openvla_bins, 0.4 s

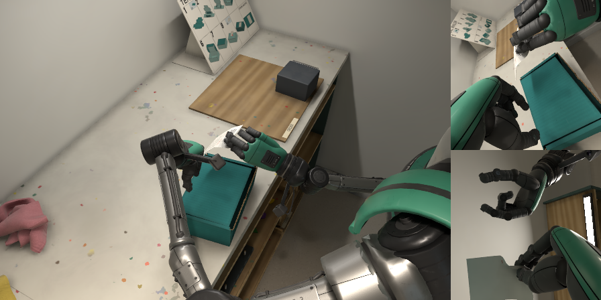R 14 -26 1014, -63 -47 62, -61 -20 -77, 0, tips 15 40 124, 24 50 126, 6 51 125, -10 42 58, -22 41 52. L -76 68 969, -3 72 70, -29 66 -69, 20, tips 15 -22 124, 15 -71 125, 6 -44 74, -10 -41 66, -21 -39 60. Base. Camera 906, 2 -72 -70

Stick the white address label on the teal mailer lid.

128 128 128 128 128 128 0 128 128 128 128 128 128 128 128 128 128 128 128 128 128 128 128 128 128 128 128 128 53 128 128 128 128 128 128 128 128 128 128 128 128 128 128 128 115 170 124
